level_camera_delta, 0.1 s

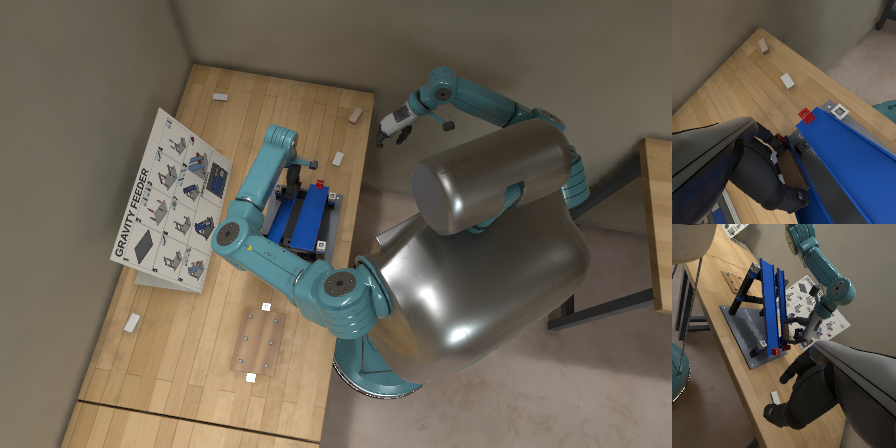R 201 1072 654, 0 100 0, -96 0 -27, 21, tips 15 22 125, 15 73 125, 6 43 74. L -69 1162 552, -6 84 -54, -15 -54 -83, 37, tips 15 -10 125, 15 -80 126, 6 -45 62. Base. Camera 1282, 4 93 36, 100 -5 0

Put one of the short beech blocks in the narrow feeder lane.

R500500500500500500501t500500500i500500500m500500500 L500500500500500500485t500497500i500502501m500500500 B500500500
